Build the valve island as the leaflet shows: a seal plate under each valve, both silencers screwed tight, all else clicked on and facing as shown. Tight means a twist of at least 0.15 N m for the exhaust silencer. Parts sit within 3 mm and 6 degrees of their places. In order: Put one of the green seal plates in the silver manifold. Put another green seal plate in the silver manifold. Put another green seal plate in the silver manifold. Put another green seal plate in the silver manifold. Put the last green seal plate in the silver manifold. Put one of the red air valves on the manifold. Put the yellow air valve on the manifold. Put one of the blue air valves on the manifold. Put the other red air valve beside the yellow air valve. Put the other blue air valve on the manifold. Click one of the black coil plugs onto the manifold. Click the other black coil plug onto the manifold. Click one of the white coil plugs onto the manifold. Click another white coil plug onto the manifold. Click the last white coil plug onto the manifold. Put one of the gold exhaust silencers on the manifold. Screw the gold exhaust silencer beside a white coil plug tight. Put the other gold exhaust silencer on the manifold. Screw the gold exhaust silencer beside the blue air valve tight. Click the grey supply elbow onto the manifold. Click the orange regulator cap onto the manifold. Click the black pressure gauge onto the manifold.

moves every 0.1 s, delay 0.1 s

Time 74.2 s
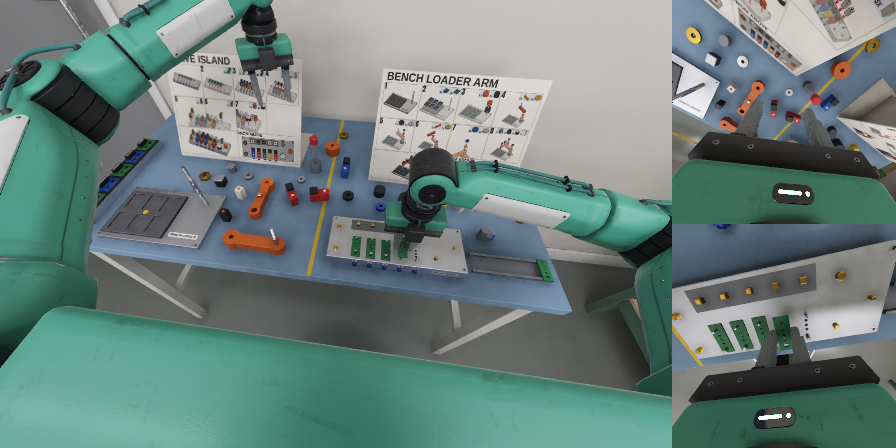C554 R538624326500600500599500486021e627578301 L461579404500600500595500532060e400546337

R501499499
hold
hold
hold
R500500499
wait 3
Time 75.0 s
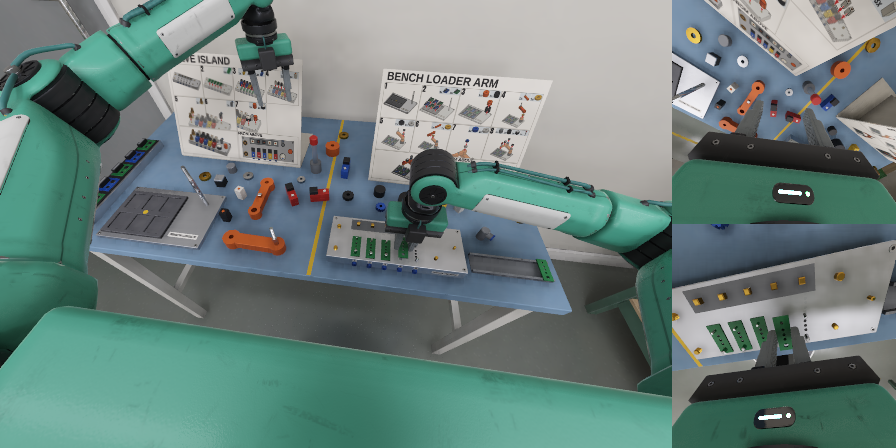C554 R539624326500600500599500486021e627578301 L461579404500600500595500532060e400546337

R500500498
R499501498501499500500
R499502498
R499503498
R500503499
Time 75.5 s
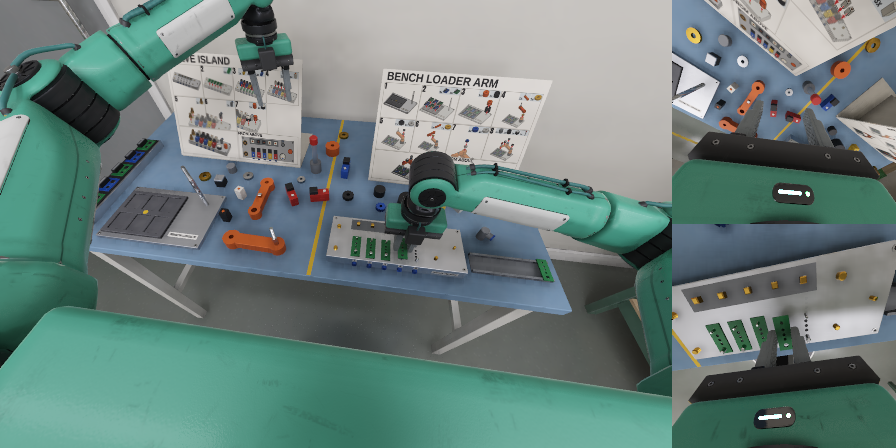C554 R538625325500600501599500487021e627578301 L461579404500600500595500532060e400546337

R500503499
R500504499
R500505500
R500505500
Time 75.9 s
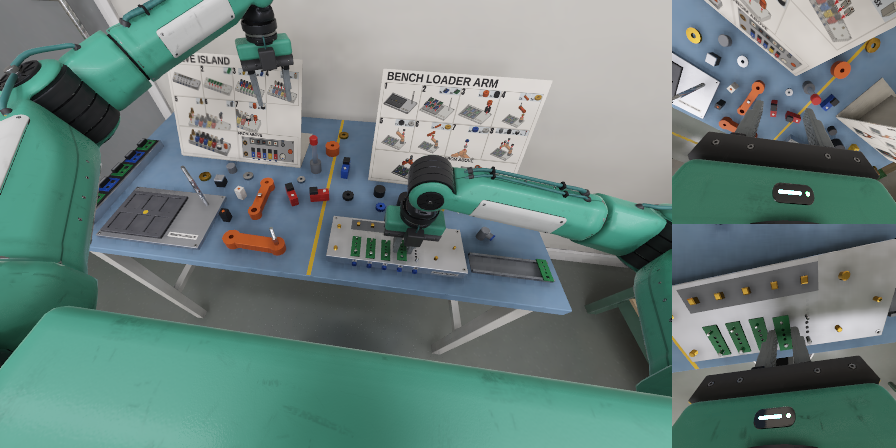C554 R538627325500600500599500487021e627579300 L461579404500600500595500532060e400546337

R500505500
R500504499
R500502499
R500501499
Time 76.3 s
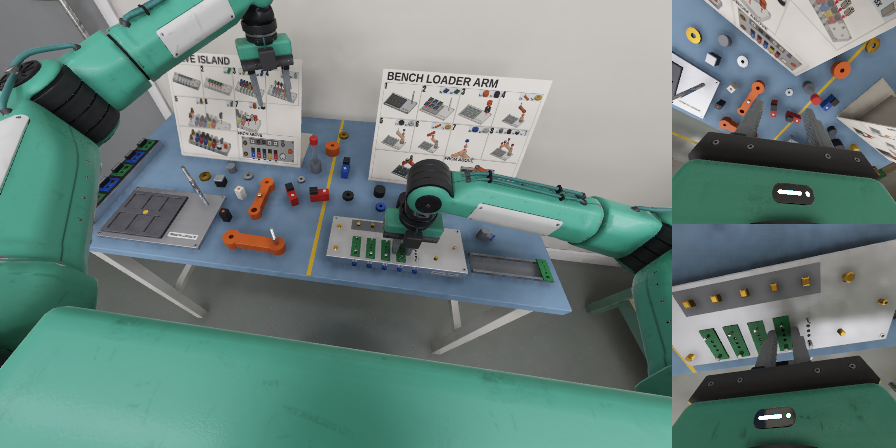C554 R538629326500600501599500487021e627580300 L461579404500600500595500532060e400546337

hold
hold
R500499499
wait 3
R500500499500500500515
R500501499500500500506
R499502498
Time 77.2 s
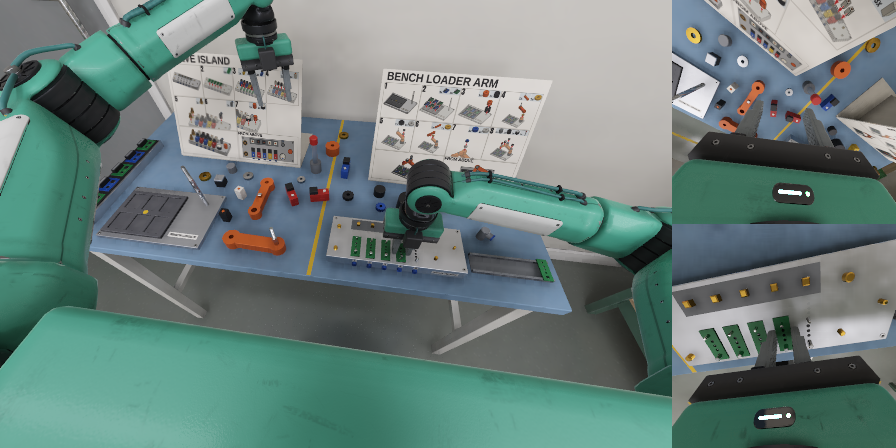C554 R539629326501600500599499487034e627580300 L461579404500600500595500532060e400546337

hold
hold
hold
R498500499
hold
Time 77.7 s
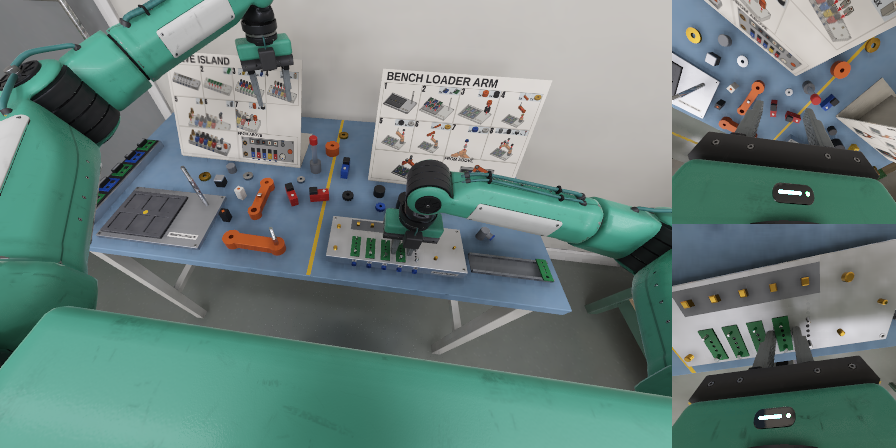C554 R538629326500600500599500487026e627580300 L461579404500600500595500532060e400546337

R499496499
R500486498
R504477498500500500505
R513477497
